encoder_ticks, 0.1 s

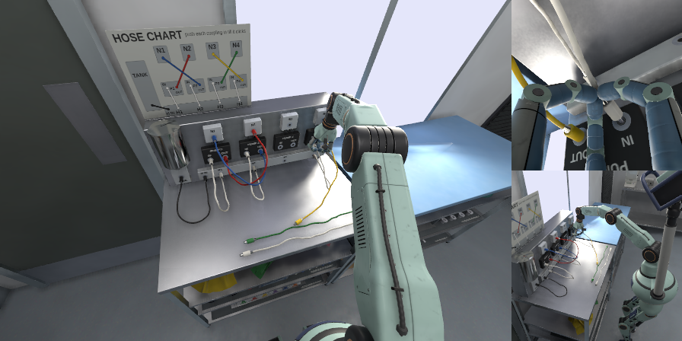R joints 24 55 45 9 64 -58, 661 -273 127, 20 1 -98, 84 51 17, 1, tips 0 -8 134, 10 4 135, -6 1 134. Torso joints 291. Base. Head -15 45. Camera 49 189 696, 68 -18 -71, -26 -97 0
2320,2678,2556,2146,2773,1392,1,0,-8,134,10,4,135,-6,1,134,291,0,0,2048,1877,2559

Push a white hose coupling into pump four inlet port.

2318,2685,2541,2146,2777,1395,0,0,1,129,-2,-1,126,5,-3,125,291,0,0,2048,1876,2559
